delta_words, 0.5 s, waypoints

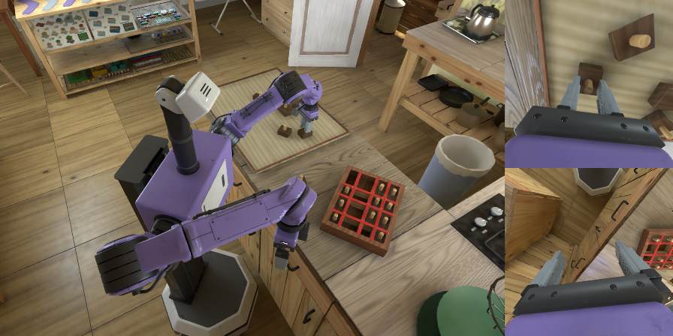R 82 730 374, 0 100 0, 30 0 96, 94. L 254 1005 1141, 0 100 0, -46 0 89, 34. Base. Camera 1067, 0 75 66, 100 0 0

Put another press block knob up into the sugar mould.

R right 0 L right 0 close 18 B500500500
